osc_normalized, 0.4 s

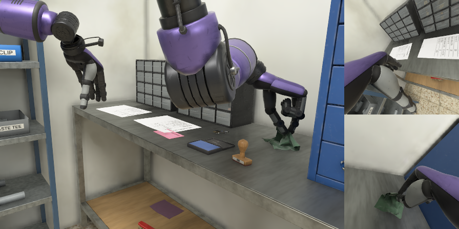R 650 -827 945, 0 -21 -98, 7 -98 21, 0, tips 27 72 216, 29 96 218, 12 79 110, -17 75 98, -39 74 89. L 764 -24 1009, 0 0 -100, -100 0 0, 168, tips 26 19 216, 37 -182 218, 7 -183 219, -22 -184 213, -49 -181 180. Camera -349 -502 1207, 97 11 -22, 11 -99 1

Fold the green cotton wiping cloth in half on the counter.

[0.043, -0.089, -0.107, 0.242, 0.006, 0.036, 1.00, 0.000, 0.000, 0.000, 0.000, 0.000, 0.000, 0.000, 0.000, 0.000, 0.000, 0.000, 0.000, 0.000, 0.000, 0.000, 0.000, 0.000, 0.000, 0.000, 0.000, 0.000, -1.00, 0.000, 0.000, 0.000, 0.000, 0.000, 0.000, 0.000, 0.000, 0.000, 0.000, 0.000, 0.000, 0.000, 0.000, 0.000]
